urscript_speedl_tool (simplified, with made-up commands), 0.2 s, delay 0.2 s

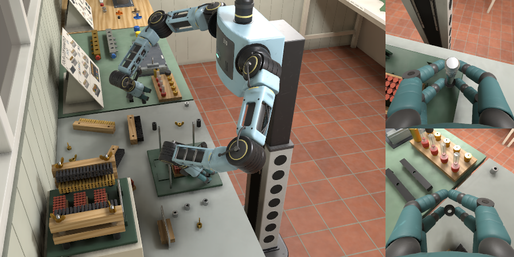R -236 1027 1679, 37 71 61, 86 0 -52, 0, tips 19 -9 128, 19 4 126, -19 14 130, -19 -15 130. L 52 1057 1167, 62 71 34, 48 0 -88, 13, tips 19 15 131, 19 -15 131, -19 -14 131, -19 15 131. Base. Camera 1115, -1 59 81, 100 1 0

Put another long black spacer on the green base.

right: speedl(in_tool([0.140, 0.111, -0.090, 0.00, 0.00, 0.00]), a=5)
right: rq_move(255)
right: set_thumb([0.000, 0.000, 0.000])
right: set_index([0.000, 0.012, 0.003])
right: set_middle([0.000, 0.005, 0.000])
right: set_ring([0.000, 0.000, 0.000])
left: speedl(in_tool([0.001, -0.002, -0.024, 0.00, 0.00, 0.00]), a=5)
left: rq_move(124)
left: set_thumb([0.000, 0.022, 0.000])
left: set_index([0.000, -0.021, 0.000])
left: set_middle([0.000, -0.061, 0.000])
left: set_ring([0.000, 0.065, 0.000])
set_base([0.000, 0.000, 0.00])
